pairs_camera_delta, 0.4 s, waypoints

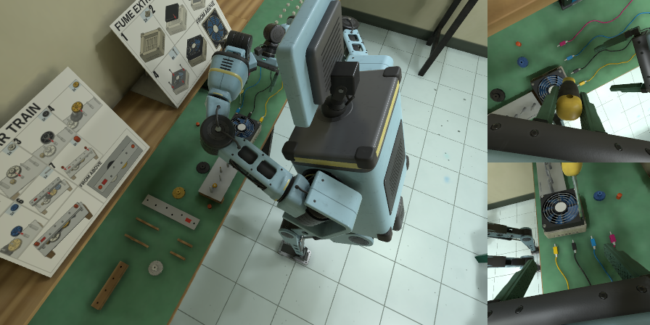R 62 -333 1253, -28 87 41, -90 -39 20, 110. L -14 -302 1107, 0 31 95, 91 -40 13, 32. Base. Camera 1892, 0 -48 -88

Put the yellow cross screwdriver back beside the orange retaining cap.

R: position x=+6 y=-36 z=-30 rotation rx=-7.1 ry=-2.7 rz=+1.5 | L: position x=+13 y=+4 z=-4 rotation rx=+12.6 ry=+4.9 rz=+11.7 grip=-32 | base forward=+0 left=+0 turn_left=+0.0
